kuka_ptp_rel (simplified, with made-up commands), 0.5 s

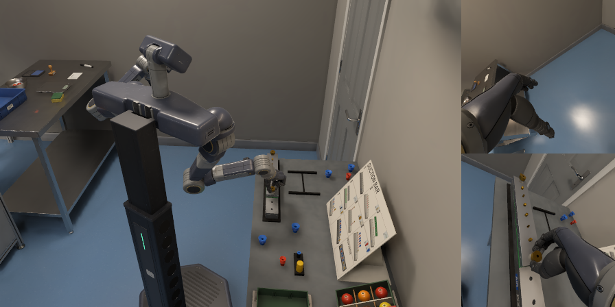R joints -81 26 130 123 10 -82 -52, 352 -301 932, 0 1 -100, 100 -6 0, 19, tips 15 30 124, 24 64 125, 6 64 125, -10 40 65, -21 39 58. L joints 85 76 -60 109 56 -98 43, 426 451 1184, 0 -1 -100, -82 -57 0, 96, tips 15 12 123, 21 -106 124, 4 -106 125, -13 -107 122, -28 -104 102. Torso joints 690. Base. Camera -813 -926 2023, 67 49 -56, 58 -81 -2

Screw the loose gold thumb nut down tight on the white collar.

R: PTP_REL {A1 7.81, A2 33.87, A3 -5.45, A4 -1.06, A5 -47.81, A6 36.95, A7 39.74}
R: GRIP(2.8)
R: SET_thumb({thumb_x 0.0, thumb_y 3.2, thumb_z -0.2})
R: SET_index({index_x -0.1, index_y -3.5, index_z -0.9})
R: SET_middle({middle_x 0.0, middle_y -1.9, middle_z 0.2})
R: SET_ring({ring_x 0.1, ring_y -0.1, ring_z -4.0})
R: SET_little({little_x -0.2, little_y 0.6, little_z -2.8})
L: PTP_REL {A1 -0.14, A2 0.08, A3 -0.01, A4 0.12, A5 -0.03, A6 -0.13, A7 0.22}
